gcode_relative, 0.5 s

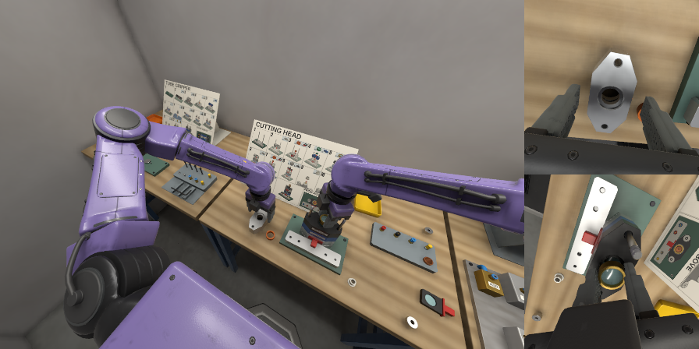R 452 -4 157, 0 0 -100, 82 57 0, 32. L 419 213 60, 0 0 -100, -5 -100 0, 76. Base. Camera 120 39 651, 59 33 -73, 49 -87 0

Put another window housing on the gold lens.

T1 G91 G1 X-0.1 Y0.9 Z-13.1 A0.0 B0.0 C0.0 S20.9
T2 G91 G1 X2.9 Y0.5 Z-25.6 A0.2 B-0.3 C-0.4 S75.8
